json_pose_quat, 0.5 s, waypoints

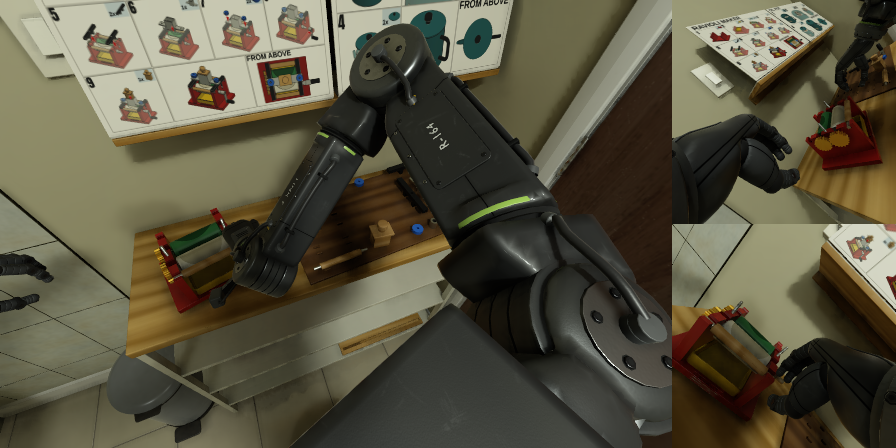R 492 -106 128, 33 -7 -94, 94 -4 34, 25, tips 12 21 104, 18 58 106, 3 58 106, -10 59 102, -23 59 92. L 568 184 199, 23 -39 -89, -45 77 -46, 20, tips 12 -23 104, 18 -56 105, 3 -55 105, -10 -56 102, -23 -58 92. Base. Head -38 50. Camera 115 -46 607, 51 -40 -76, -62 -79 0
{"right": {"position": [0.492, -0.106, 0.128], "rotation": [0.143, 0.714, 0.679, 0.097], "gripper": 0.025, "thumb": [0.012, 0.021, 0.104], "index": [0.018, 0.058, 0.106], "middle": [0.003, 0.058, 0.106], "ring": [-0.010, 0.059, 0.102], "little": [-0.023, 0.059, 0.092]}, "left": {"position": [0.568, 0.184, 0.199], "rotation": [0.063, -0.256, 0.938, -0.226], "gripper": 0.020, "thumb": [0.012, -0.023, 0.104], "index": [0.018, -0.056, 0.105], "middle": [0.003, -0.055, 0.105], "ring": [-0.010, -0.056, 0.102], "little": [-0.023, -0.058, 0.092]}, "base": [0.000, 0.000, 0.000], "head": [-0.664, 0.867]}

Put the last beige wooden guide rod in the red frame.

{"right": {"position": [0.413, -0.290, 0.070], "rotation": [0.082, 0.785, 0.610, -0.066], "gripper": 0.026, "little": [-0.023, 0.060, 0.092]}, "left": {"position": [0.568, 0.183, 0.199], "rotation": [0.063, -0.256, 0.938, -0.225], "ring": [-0.010, -0.057, 0.102], "little": [-0.023, -0.059, 0.092]}, "head": [-0.662, 0.867]}
